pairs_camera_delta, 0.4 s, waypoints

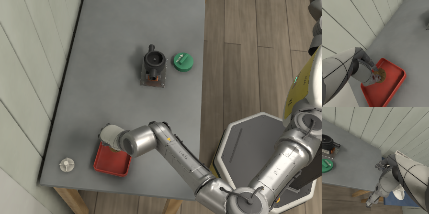R 228 -460 1380, -6 45 89, -92 -37 12, 104, tips 9 -10 133, 25 112 135, 7 113 135, -11 113 131. L -157 124 1244, -6 45 89, 83 52 -21, 2, tips 16 -36 134, 18 -62 135, 7 -48 68, -11 -46 60. Base. Camera 1245, 6 -45 -89

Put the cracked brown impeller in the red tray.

R: position x=+0 y=+0 z=+0 rotation rx=-0.1 ry=+0.0 rz=+0.0 | L: position x=-1 y=+2 z=+2 rotation rx=-0.2 ry=-0.2 rz=+0.0 grip=-2 thumb thumb_x=+1 thumb_y=-5 thumb_z=-1 index index_x=+0 index_y=+4 index_z=-1 middle middle_x=+0 middle_y=+0 middle_z=+2 ring ring_x=+0 ring_y=+0 ring_z=+2 | base forward=+0 left=+0 turn_left=+0.0
